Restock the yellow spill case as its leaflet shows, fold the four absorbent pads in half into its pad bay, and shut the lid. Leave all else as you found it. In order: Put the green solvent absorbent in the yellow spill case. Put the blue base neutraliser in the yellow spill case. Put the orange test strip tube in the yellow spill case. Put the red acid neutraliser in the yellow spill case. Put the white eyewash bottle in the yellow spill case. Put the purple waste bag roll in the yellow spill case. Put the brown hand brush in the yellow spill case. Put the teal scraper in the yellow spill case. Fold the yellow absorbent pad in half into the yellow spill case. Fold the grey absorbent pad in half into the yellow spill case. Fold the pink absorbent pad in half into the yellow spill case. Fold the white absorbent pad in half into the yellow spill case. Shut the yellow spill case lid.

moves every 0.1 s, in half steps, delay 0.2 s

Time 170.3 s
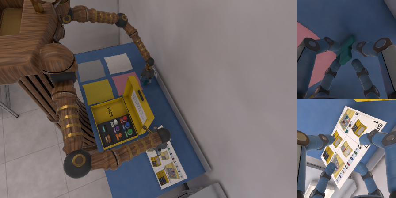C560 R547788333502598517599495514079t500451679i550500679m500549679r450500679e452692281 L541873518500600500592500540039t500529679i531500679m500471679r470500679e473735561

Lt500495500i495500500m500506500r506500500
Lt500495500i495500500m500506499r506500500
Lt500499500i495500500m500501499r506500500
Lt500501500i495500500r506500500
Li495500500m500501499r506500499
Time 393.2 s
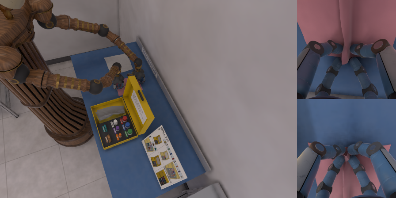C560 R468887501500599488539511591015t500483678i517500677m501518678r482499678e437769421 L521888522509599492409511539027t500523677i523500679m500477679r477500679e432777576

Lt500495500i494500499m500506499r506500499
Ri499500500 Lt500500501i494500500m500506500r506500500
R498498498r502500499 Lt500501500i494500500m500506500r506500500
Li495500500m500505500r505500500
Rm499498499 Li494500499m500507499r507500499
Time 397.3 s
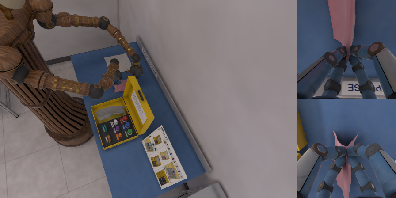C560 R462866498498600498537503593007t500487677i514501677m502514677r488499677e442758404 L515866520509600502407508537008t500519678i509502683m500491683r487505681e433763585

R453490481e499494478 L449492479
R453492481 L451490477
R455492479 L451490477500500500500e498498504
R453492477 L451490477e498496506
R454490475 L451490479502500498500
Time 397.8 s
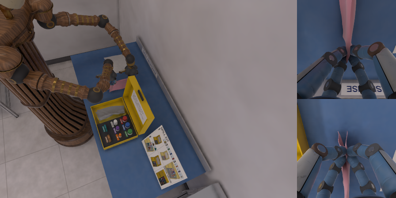C560 R449863494497600498537503593007t500487677i514501677m502514677r488499677e442757397 L502862515510599504407507537008t500519678i509502683m500491683r487505681e431763589

R451490477 L449490479
R449492481 L449490479
R449494479e497500480 L449494479500500500500
R451494477e497498478 L451496477
R456496475502500500500e495500478 L454496475
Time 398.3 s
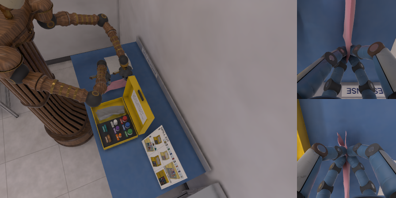C560 R437861488497600498537503593007t500487677i514501677m502514677r488499677e441757390 L489860509511599505408508537008t500519678i509502683m500491683r487505681e429763592

R454498473 L454498473502500498500
R452500473 L452498471e505506490
R452498475 L452496471e505504490
R452498475 L454498473e503508490
R454500475 L454500473500500500500e503512488
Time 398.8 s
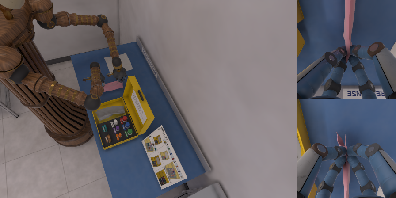C560 R424860481498600499537501593007t500487677i514501677m502514677r488499677e439758384 L477860502513599505408510537008t500519678i509502683m500491683r487505681e428765592

R456500475 L454500473
R460498473500500498500 L454498473502500498500
R462498475 L456498475
R465500478 L461498477
R471500480 L469498484
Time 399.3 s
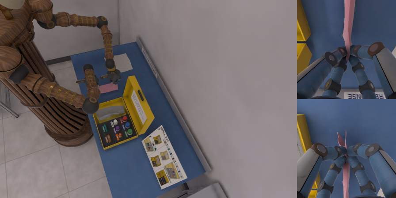C560 R412860475498600499537501593007t500487677i514501677m502514677r488499677e437759379 L464859496513599506408510537008t500519678i509502683m500491683r487505681e428768590

R479498485 L477498486500500500500
L487500491
R496500498
hold
hold
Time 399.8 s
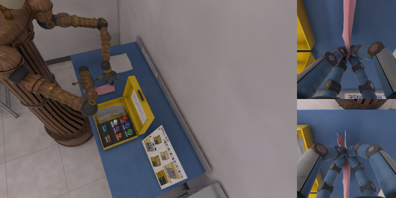C560 R406860471498600500537501593007t500487677i514501677m502514677r488499677e436761376 L457859491514599506408511537008t500519678i509502683m500491683r487505681e428771588

hold
hold
L498498500
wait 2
R501502490 L503502488
R505506478 L505504478e516500475
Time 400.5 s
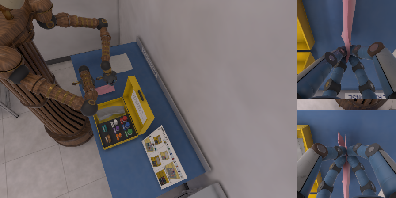C560 R406860471498600499537501593007t500487677i514501677m502514677r488499677e436761376 L457859492514599506408511537008t500519678i509502683m500491683r487505681e428771588

R508512468502500498500 L508508468502500500500
R510514465504500498500 L512510463
R512516463e487490455 L513514459502500500500
R515516459502500500500e487486457 L513512459
R517514459502500500500e485486455 L513512459502500500500
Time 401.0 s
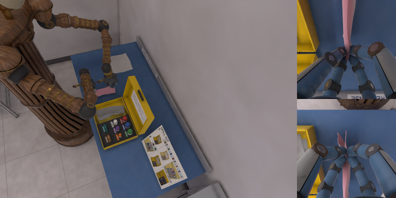C560 R408862465499600501537500593007t500487677i514501677m502514677r488499677e434760369 L460861486513599507408510537008t500519678i509502683m500491683r487505681e432772581

R517514461502500500500e483488455 L515514459504500500500
R517512461504500500500e481486455 L513514459
R517512457 L513512459502500498500
R517512455502500500500 L515512459504500498500
R517512457504500500500 L517514457504500498500
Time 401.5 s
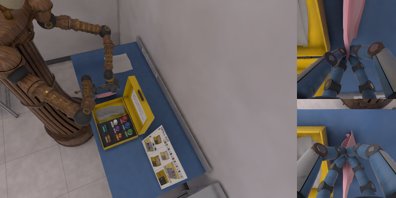C560 R413867455498600503537498593007t500487677i514501677m502514677r488499677e430757358 L464866475512599510408508537008t500519678i509502683m500491683r487505681e437774568

R517514457504500502500 L517516457504502498500
R519514457504500502500 L517514457e516500443
R519512459 L517512457502500498500
R517512459504500502500 L519512459504500498500
R515514461 L517514461
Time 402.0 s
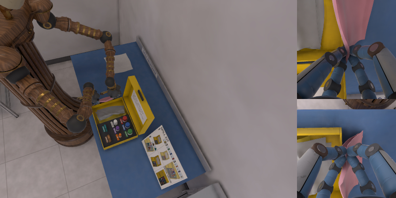C560 R419871443497600507537495593007t500487677i514501677m502514677r488499677e423753346 L469870463513598514408507538008t500519678i509502683m500491683r487505681e441776553

R515516461502500502500e486484475 L518516463502500500500
R514518463502500504500 L518518465502500500500
R518518463502500504500 L518518465502500502500
R516516463502500504500 L518514463
R517512459 L517510461e503498446
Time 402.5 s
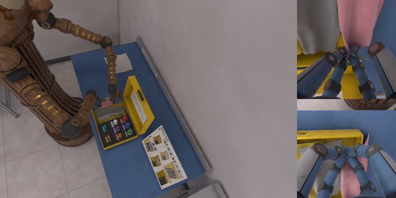C560 R423875431494599509537494593007t500487677i514501677m502514677r488499676e418750338 L475875452512598517408505538008t500519678i509502683m500491683r487505681e443777538

R517506459 L515506459e501496450
R517502459498500500500 L515502461e499498454
R514500465 L512498467498500498500e499498460
R512500471498500500500e485502485 L512498471e498496464
R510500477e475516480 L512498475
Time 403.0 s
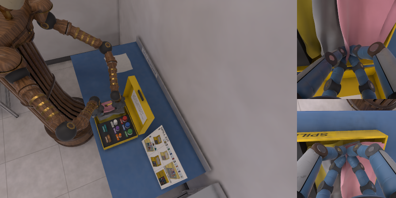C560 R428878420492599510537494593007t500487677i514501677m502514677r488499676e414746332 L480878441511598518408504538008t500519678i509502683m500491683r487505681e443777524

R505500480498500498500e477516482 L507500480
Re489508491 L503498490496500498500
R498498498498500500500
hold
hold
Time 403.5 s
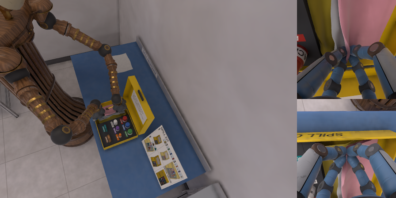C560 R431879413493599509537494593007t500487677i514501677m502514677r488499676e409748328 L483878434512598517408505538008t500519678i509502683m500491683r487505681e443776517

hold
hold
R496500504 L498498502
L498498506
hold
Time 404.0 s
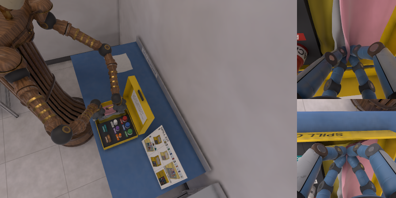C560 R431879413493599508537495593007t500487677i514501677m502514677r488499676e409747328 L483878434512598516408505538008t500519678i509502683m500491683r487505681e443776518

hold
hold
hold
R500498500506500502500t500508496i488499494m498487493r511501494 L500500500506500502500t500490495i476498487m500525487r521495488
R502500498512500505500t500514492i479499487m498478486r520501487 L500502498514500507500t500483490i466498479m500535478r531495480
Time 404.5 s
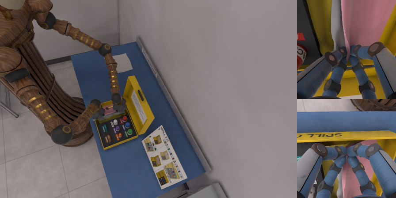C560 R431879414493599508537495593007t500487677i514501677m502514677r488499676e409748328 L483878435512598516408505538008t500519678i509502683m500491683r487505681e443776518

R504502496518500507500t500516490i476499484m498476483r523501484 L500502494517500509500t500481488i462498475m500539475r534495476
R504502494521500509500t500516490m497476483r523502484 L503502492521500509500i462498475
R504500494521500509500 L503500492522500507500r532494477
R504498496520500507500 L501500492520500507500
R502498500518500505500 L500500496516500505500
